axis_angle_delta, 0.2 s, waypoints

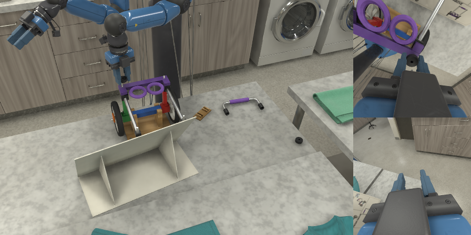R 412 -581 415, 61 -67 -42, -74 -67 0, 40. L 486 -209 282, 1 1 -100, 50 -87 0, 29. Base. Camera 1556 -111 1062, -73 7 -68, 10 100 0

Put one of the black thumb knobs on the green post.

right position: 0.1 0.0 0.0
left position: -0.4 -0.6 -0.5; rotation: -0.31 0.04 0.95 1.6; gripper: 1.8
base: 0.0 0.0 0.0
